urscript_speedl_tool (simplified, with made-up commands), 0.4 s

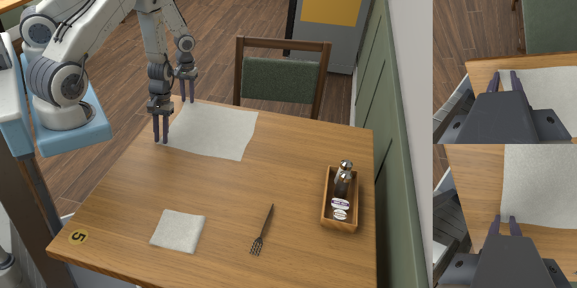R -189 764 977, -5 98 -20, 95 -1 -30, 20. L -113 765 1239, 0 100 0, 96 0 -29, 24. Camera 778, 0 63 78, 100 0 0

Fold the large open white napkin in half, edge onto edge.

right: speedl(in_tool([0.001, 0.001, 0.000, 0.00, 0.00, -0.01]), a=5)
right: rq_move(223)
left: speedl(in_tool([0.001, 0.001, -0.001, 0.00, 0.01, 0.00]), a=5)
left: rq_move(219)
